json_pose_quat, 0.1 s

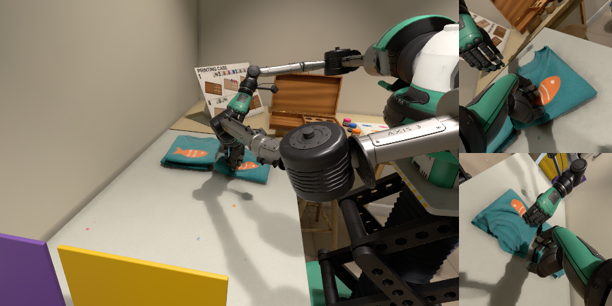R 525 -295 89, 18 -1 -98, 10 100 0, 34, tips 15 22 125, 21 71 125, 4 72 125, -12 72 121, -27 74 109. L 492 -125 22, 0 -1 -100, 10 100 -1, 26, tips 15 -26 124, 21 -67 125, 4 -67 125, -12 -67 121, -28 -70 109. Base. Camera 382 564 438, 17 -87 -47, -98 -22 5
{"right": {"position": [0.525, -0.295, 0.089], "rotation": [0.088, 0.049, 0.995, -0.002], "gripper": 0.034, "thumb": [0.015, 0.022, 0.125], "index": [0.021, 0.071, 0.125], "middle": [0.004, 0.072, 0.125], "ring": [-0.012, 0.072, 0.121], "little": [-0.027, 0.074, 0.109]}, "left": {"position": [0.492, -0.125, 0.022], "rotation": [0.001, -0.049, -0.999, 0.006], "gripper": 0.026, "thumb": [0.015, -0.026, 0.124], "index": [0.021, -0.067, 0.125], "middle": [0.004, -0.067, 0.125], "ring": [-0.012, -0.067, 0.121], "little": [-0.028, -0.070, 0.109]}, "base": [0.000, 0.000, 0.000]}

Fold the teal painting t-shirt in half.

{"right": {"position": [0.526, -0.295, 0.089], "thumb": [0.015, 0.023, 0.125]}, "left": {"position": [0.493, -0.124, 0.019], "rotation": [0.001, -0.049, -0.999, 0.003], "middle": [0.003, -0.068, 0.125], "ring": [-0.012, -0.068, 0.121]}}
